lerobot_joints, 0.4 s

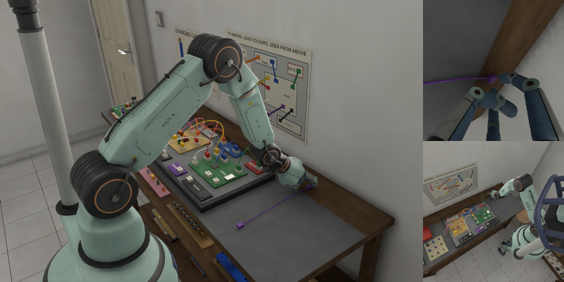R joints -2 47 110 13 -23 -7, 626 4 24, 66 -6 -74, 74 -7 67, 31, tips 0 28 102, 18 10 146, -18 10 147. Torso joints 320. Base. Camera -115 -676 758, 43 76 -49, 84 -53 -8
{"j1.pos": -2.3, "j2.pos": 46.8, "j3.pos": 109.5, "j4.pos": 13.3, "j5.pos": -22.6, "j6.pos": -6.6, "grip.pos": 22, "thumb_x.pos": 0.0, "thumb_y.pos": 28.3, "thumb_z.pos": 102.3, "index_x.pos": 18.2, "index_y.pos": 10.0, "index_z.pos": 146.2, "middle_x.pos": -18.1, "middle_y.pos": 10.4, "middle_z.pos": 146.7, "t1.pos": 319.6, "forward.pos": 0.0, "left.pos": 0.0, "turn_left.pos": 0.0}

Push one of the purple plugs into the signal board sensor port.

{"j1.pos": -2.9, "j2.pos": 49.2, "j3.pos": 108.6, "j4.pos": 16.4, "j5.pos": -24.3, "j6.pos": -7.7, "grip.pos": 22, "thumb_x.pos": 0.0, "thumb_y.pos": 28.1, "thumb_z.pos": 101.6, "index_x.pos": 17.5, "index_y.pos": 10.0, "index_z.pos": 145.9, "middle_x.pos": -18.1, "middle_y.pos": 10.3, "middle_z.pos": 146.8, "t1.pos": 319.6, "forward.pos": -0.1, "left.pos": -0.1, "turn_left.pos": 0.0}
